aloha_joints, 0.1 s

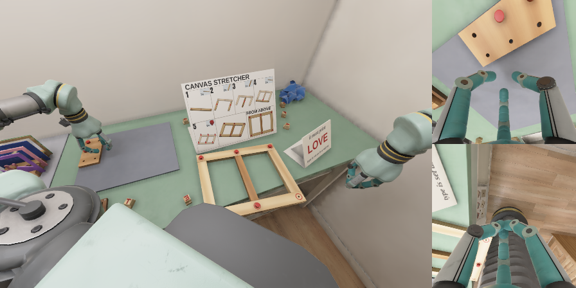R joints 96 44 -102 100 -117 98 -3, 506 -241 955, 0 0 -100, -89 -46 0, 0, tips 0 -6 146, 4 3 147, -5 2 147. L joints 71 101 -86 92 -113 90 9, 263 657 918, 0 -1 -100, 70 72 -1, 32, tips 0 24 147, 21 -12 147, -20 -12 147. Torso joints 384. Base. Head 27 48. Camera 94 38 1417, 59 30 -75, 45 -89 0
[1.245, 1.769, -1.504, 1.599, -1.969, 1.571, 0.161, 0.23, 0.000, 0.024, 0.147, 0.021, -0.012, 0.147, -0.020, -0.012, 0.147, 1.675, 0.774, -1.778, 1.742, -2.037, 1.708, -0.046, 0.00, 0.000, -0.006, 0.146, 0.004, 0.003, 0.147, -0.005, 0.002, 0.147, 0.384, 0.000, 0.000, 0.000, 0.470, 0.840]

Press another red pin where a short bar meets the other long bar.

[1.214, 1.754, -1.511, 1.356, -1.899, 1.548, -0.058, 0.23, 0.000, 0.025, 0.146, 0.021, -0.013, 0.146, -0.020, -0.012, 0.147, 1.674, 0.774, -1.778, 1.742, -2.037, 1.707, -0.047, 0.34, 0.000, 0.023, 0.124, -0.031, -0.018, 0.110, 0.032, -0.018, 0.109, 0.384, 0.000, 0.000, 0.000, 0.470, 0.840]
